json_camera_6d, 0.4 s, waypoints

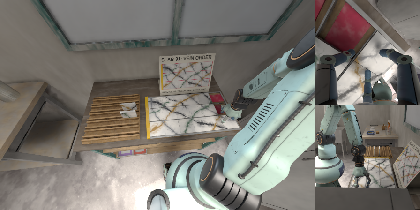R 474 83 727, 17 49 85, 26 81 -52, 67, tips 0 -42 147, 36 20 147, -36 21 146. Base. Head -6 57. Camera 710, 0 -54 -84
{"arm": {"position": [0.474, 0.083, 0.727], "rotation": [0.951, -0.310, -0.012, 0.259, 0.813, -0.521], "gripper": 0.067, "thumb": [0.000, -0.042, 0.147], "index": [0.036, 0.020, 0.147], "middle": [-0.036, 0.021, 0.146]}, "base": [0.000, 0.000, 0.000], "head": [-0.099, 1.001]}

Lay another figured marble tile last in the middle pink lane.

{"arm": {"position": [0.467, 0.072, 0.711], "rotation": [0.946, -0.324, -0.001, 0.275, 0.805, -0.526], "gripper": 0.056, "thumb": [0.000, -0.034, 0.147], "index": [0.032, 0.018, 0.147], "middle": [-0.029, 0.017, 0.147]}, "base": [0.000, 0.000, 0.000], "head": [-0.096, 1.001]}
